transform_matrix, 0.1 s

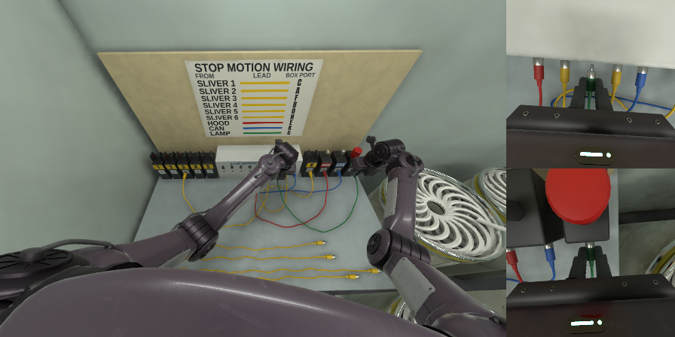R 651 -358 67, 24 5 -97, 19 -98 0, 13. L 574 -18 68, 26 5 -96, 19 -98 0, 13. Base. Head 10 52. Camera 127 11 680, 61 11 -79, 17 -98 0
right matrix: 0.951 0.192 0.243 0.651 0.187 -0.981 0.047 -0.358 0.247 0.001 -0.969 0.067; gripper: 0.013
left matrix: 0.947 0.189 0.262 0.574 0.182 -0.982 0.049 -0.018 0.266 0.001 -0.964 0.068; gripper: 0.013
base: 0.000 0.000 0.000
head: 0.175 0.906

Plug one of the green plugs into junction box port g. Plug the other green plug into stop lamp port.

right matrix: 0.949 0.191 0.253 0.660 0.185 -0.982 0.048 -0.356 0.257 0.001 -0.966 0.067; gripper: 0.000
left matrix: 0.947 0.189 0.260 0.575 0.182 -0.982 0.049 -0.018 0.265 0.001 -0.964 0.068; gripper: 0.000
